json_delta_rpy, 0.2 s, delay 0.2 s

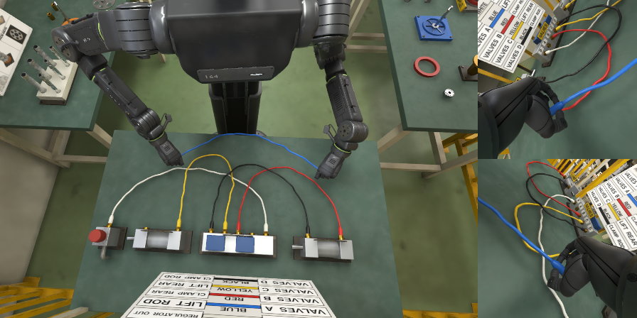R 215 -244 56, 10 -9 -99, 74 67 1, 3, tips 15 28 90, 15 50 91, 6 38 53, -8 36 47, -18 35 43. L 300 303 73, 10 10 -99, -75 67 -1, 3, tips 15 -28 90, 17 -49 91, 6 -38 52, -9 -35 48, -18 -35 43. Base. Camera 546 -10 950, -34 1 -94, 5 100 -1

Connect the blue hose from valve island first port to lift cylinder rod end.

{"right": {"position": {"x": 19.3, "y": -10.0, "z": 3.6}, "rotation": {"roll": -0.2, "pitch": -0.2, "yaw": 6.8}, "grip": 0.00}, "left": {"position": {"x": 14.6, "y": -38.9, "z": 2.1}, "rotation": {"roll": 0.2, "pitch": -0.6, "yaw": -7.5}, "grip": 0.00, "thumb": {"thumb_x": 1.7, "thumb_y": 0.8, "thumb_z": 0.0}}}
